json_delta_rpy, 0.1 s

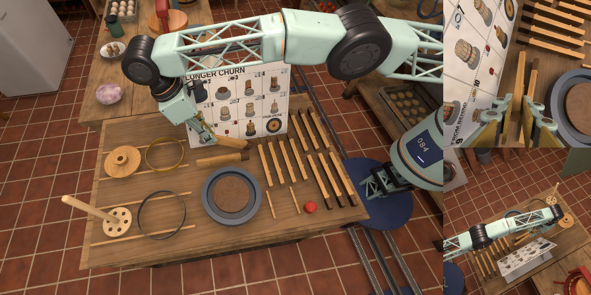R 998 -131 963, -39 9 -92, -7 99 13, 15. Camera 1009 292 1593, -6 -50 -86, -99 16 -2

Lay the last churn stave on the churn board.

{"arm": {"position": {"x": 6.8, "y": -0.7, "z": -12.9}, "rotation": {"roll": 2.0, "pitch": -2.9, "yaw": -0.8}, "grip": 0.00}}
